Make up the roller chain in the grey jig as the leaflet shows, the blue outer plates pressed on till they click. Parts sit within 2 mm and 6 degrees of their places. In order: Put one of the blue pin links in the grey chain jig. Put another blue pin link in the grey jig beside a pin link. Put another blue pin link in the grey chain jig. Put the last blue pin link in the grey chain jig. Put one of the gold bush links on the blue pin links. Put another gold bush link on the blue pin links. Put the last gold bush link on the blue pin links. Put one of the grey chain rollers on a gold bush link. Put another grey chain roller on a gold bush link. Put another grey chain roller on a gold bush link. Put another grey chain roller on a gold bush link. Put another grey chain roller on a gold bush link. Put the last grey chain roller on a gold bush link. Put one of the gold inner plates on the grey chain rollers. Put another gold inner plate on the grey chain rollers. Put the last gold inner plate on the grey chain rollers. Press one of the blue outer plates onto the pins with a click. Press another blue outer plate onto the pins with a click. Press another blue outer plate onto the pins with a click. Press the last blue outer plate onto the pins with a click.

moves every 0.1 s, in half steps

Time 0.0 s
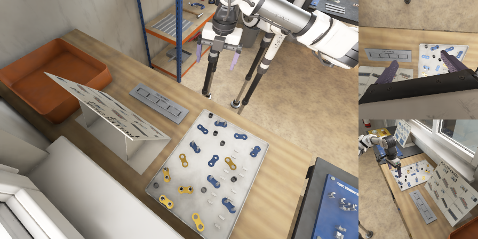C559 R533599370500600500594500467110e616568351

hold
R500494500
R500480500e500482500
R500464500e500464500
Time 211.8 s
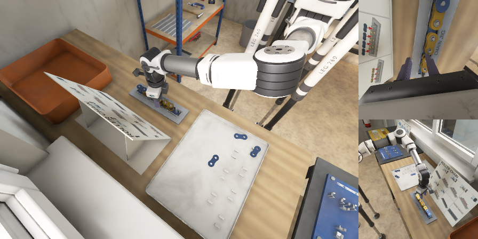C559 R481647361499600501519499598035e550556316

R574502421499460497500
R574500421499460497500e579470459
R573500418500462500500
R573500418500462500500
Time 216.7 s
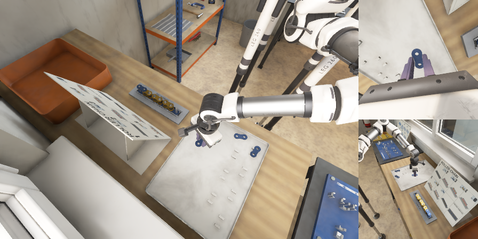C559 R521647318499600502448497586022e603548299

R433500574504540502500
R435498575504540502500
R435500575504542502500
R435500575504542502500
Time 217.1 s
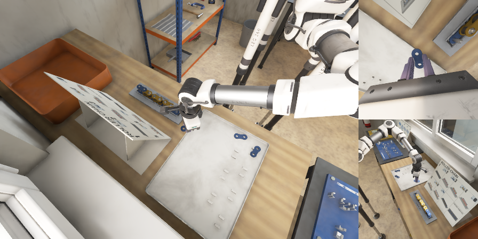C559 R507647333499600505476495597022e587552300

R435500575504540502500
R435500575504540502500
R435500575504540500500
R435498575504540500500
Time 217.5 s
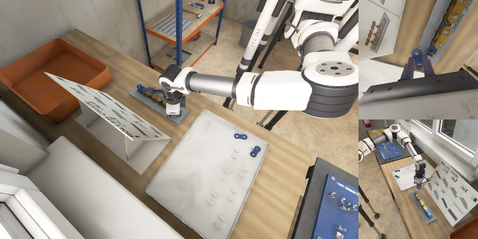C559 R494647349501600508504492600022e571556304

R435498575504540500500
R436500573502540501500
R438500574503540499500
R437500576503540499500
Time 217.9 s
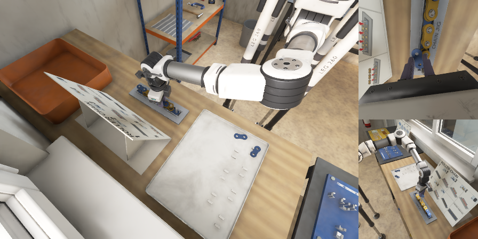C559 R481646364504599510533489594022e554561312

R437500576504540500500
R440502570504538500500
R453506552503530499500
R471510535500522500500
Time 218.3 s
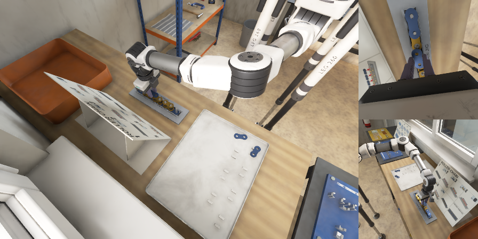C559 R470647377508599510555487583022e540566323

R485508517
R494504508502504501500
hold
hold
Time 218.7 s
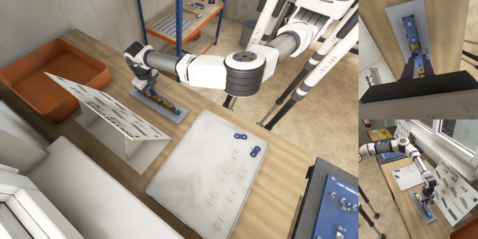C559 R469648379508599511558487581022e538567326

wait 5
R500500500498500499500
R498502499
R498504499
R498506499
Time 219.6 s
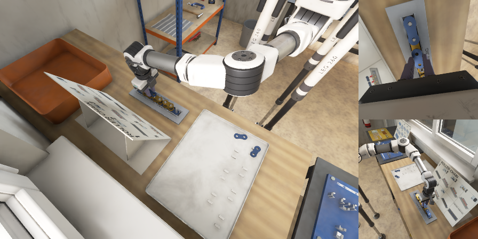C559 R468649379508599510558487581022e538567326

R500506500497500501500
R503506504496500503500
R503504504492500507500
R500502500485500512500
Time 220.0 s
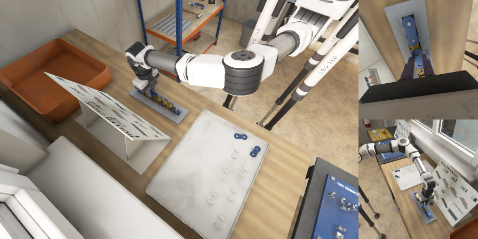C559 R469650379506600507558491581022e538567326

R498504499483500512500
R500506500
R500508500
R500510500
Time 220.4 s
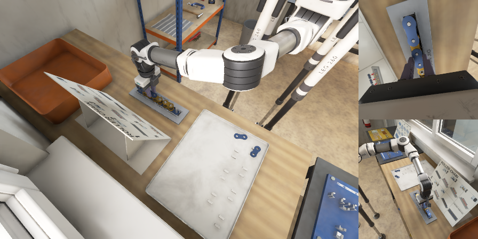C559 R469651379501600500558500581022e537564327

R500508500
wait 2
R500502500
R500496500
hold
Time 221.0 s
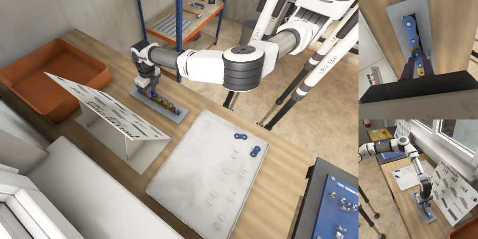C559 R469651379501600500558500581022e537564327

hold
hold
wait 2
R500498500
R500500500500500500514
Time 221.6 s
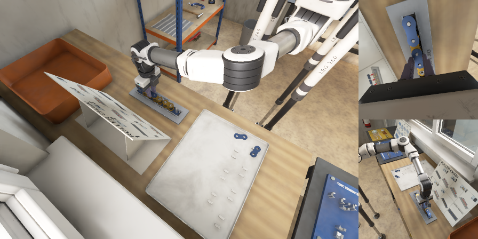C559 R469651379501600500558500581022e537564327

R500500500500500500509
hold
hold
R501498498
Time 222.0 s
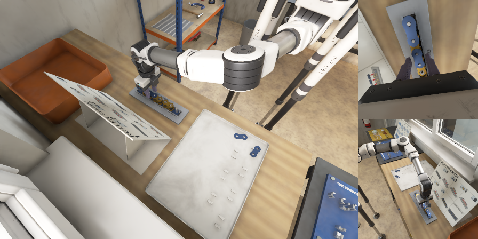C559 R469651379501600500558500581034e537564327

R510488494
R524476488500500500504
R552478473500494500500
R577488458500490500500
